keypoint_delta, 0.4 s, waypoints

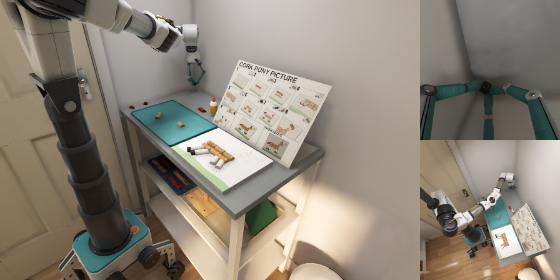R -98 470 1331, -1 96 28, -100 0 -4, 8, tips 0 -23 199, 3 2 199, -5 0 200. Base. Camera 532, 0 55 84, 100 0 0

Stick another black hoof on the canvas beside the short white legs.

R500462500505500500496500499t500505499i490495496m513496495 B500500500
